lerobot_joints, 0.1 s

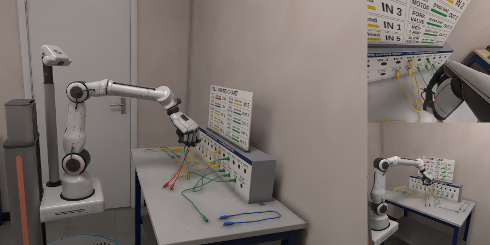R joints 15 -2 99 -33 61 32, 607 -167 176, 10 17 -98, 60 -80 -7, 0, tips 22 53 154, 26 78 158, 9 64 89, -15 61 79, -32 60 72. Torso joints 284. Base. Camera 78 -1394 573, 37 91 -20, 93 -37 4
{"j1.pos": 15.2, "j2.pos": -1.9, "j3.pos": 98.8, "j4.pos": -32.6, "j5.pos": 61.1, "j6.pos": 31.9, "grip.pos": 0, "thumb_x.pos": 22.4, "thumb_y.pos": 52.7, "thumb_z.pos": 153.7, "index_x.pos": 25.9, "index_y.pos": 78.1, "index_z.pos": 157.5, "middle_x.pos": 9.0, "middle_y.pos": 64.1, "middle_z.pos": 88.7, "ring_x.pos": -14.8, "ring_y.pos": 61.2, "ring_z.pos": 79.2, "little_x.pos": -31.9, "little_y.pos": 59.9, "little_z.pos": 72.0, "t1.pos": 283.5, "forward.pos": 0.0, "left.pos": 0.0, "turn_left.pos": 0.0}

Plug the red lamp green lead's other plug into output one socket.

{"j1.pos": 14.2, "j2.pos": -1.8, "j3.pos": 99.9, "j4.pos": -37.0, "j5.pos": 58.6, "j6.pos": 44.1, "grip.pos": 0, "thumb_x.pos": 27.4, "thumb_y.pos": 73.4, "thumb_z.pos": 143.7, "index_x.pos": 30.9, "index_y.pos": 56.3, "index_z.pos": 143.6, "middle_x.pos": 9.0, "middle_y.pos": 64.2, "middle_z.pos": 88.9, "ring_x.pos": -14.3, "ring_y.pos": 60.8, "ring_z.pos": 78.6, "little_x.pos": -31.3, "little_y.pos": 59.8, "little_z.pos": 72.2, "t1.pos": 283.6, "forward.pos": 0.0, "left.pos": 0.0, "turn_left.pos": 0.0}
